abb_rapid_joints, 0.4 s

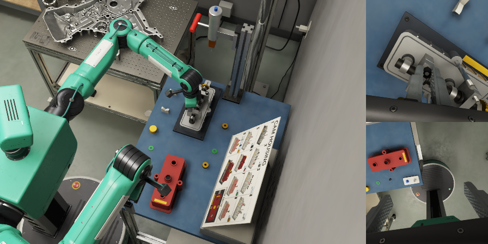R joints 126 15 -80 77 -57 114 -107, 501 -18 524, 0 0 -100, 0 -100 0, 110. L joints 58 86 -59 108 88 -90 -135, 467 531 109, 0 0 -100, -39 92 0, 12. Torso joints 626. Base. Camera 747 -351 1672, -16 45 -88, 94 34 1
T_ROB_R: MoveAbsJ [126.3,14.8,-79.5,77.3,-57.3,114.4,-106.9], vmax, fine, tool0;
T_ROB_R: g_MoveTo 110.0;
T_ROB_L: MoveAbsJ [58.0,86.1,-58.9,108.5,87.8,-89.9,-135.3], vmax, fine, tool0;
T_ROB_L: g_MoveTo 12.0;
Set_torso [625.8];
Set_base [0.0,0.0,0.0];

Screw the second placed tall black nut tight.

T_ROB_L: MoveAbsJ [57.3,85.9,-58.1,108.3,87.7,-90.0,-151.7], vmax, fine, tool0;
T_ROB_L: g_MoveTo 26.0;
